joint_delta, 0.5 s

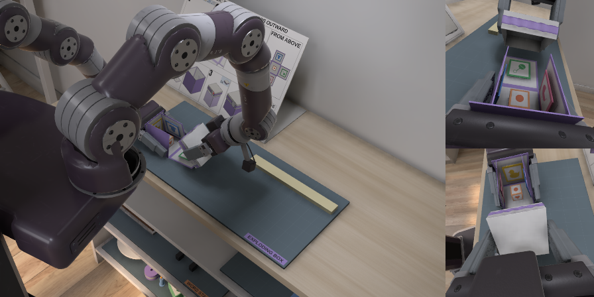R joints 19 59 36 74 70 49 -165, 441 -152 877, 10 71 -69, 99 -14 0, 83. L joints -5 95 26 33 -102 -74 -152, 456 -58 829, -14 -93 -34, -99 15 1, 77. Torso joints 834. Base. Camera -425 -655 1816, 64 33 -69, 47 -88 1

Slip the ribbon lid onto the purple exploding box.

R479531507471532492491490 L500500500500500500500491 B500500500
